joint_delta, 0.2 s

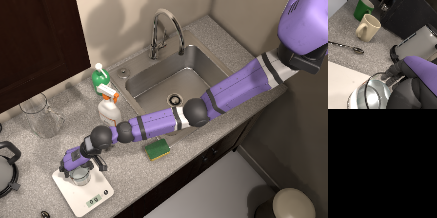R joints 44 43 51 0 -57 0, 527 -493 1028, -1 1 -100, 72 -70 -1, 71, tips 14 5 123, 22 93 122, 4 89 123, -13 86 119, -28 87 105. Torso joints 455. Base. Camera 747 -87 2180, -47 -20 -86, -48 87 6

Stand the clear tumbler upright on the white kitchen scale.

R496535399505570500485t505544489i499478501m501487499r500500500
